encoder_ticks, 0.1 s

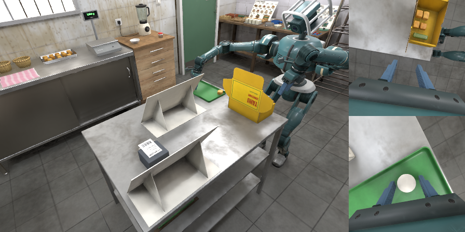R joints 85 59 -90 66 -97 72 -154, 576 -480 848, 24 -7 -97, -29 -96 0, 62. L joints 116 27 -102 50 -60 99 -68, 585 211 1097, 2 -24 -97, -100 4 -3, 50. Torso joints 317. Base. Camera 1543 588 1634, -46 -65 -60, -79 61 -6
3014,2716,1023,2802,944,2863,291,62,3369,2356,889,2612,1367,3170,1279,50,317,0,0,2048

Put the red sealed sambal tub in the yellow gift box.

3014,2716,1023,2802,944,2863,291,38,3370,2356,889,2612,1367,3170,1279,50,317,0,0,2048
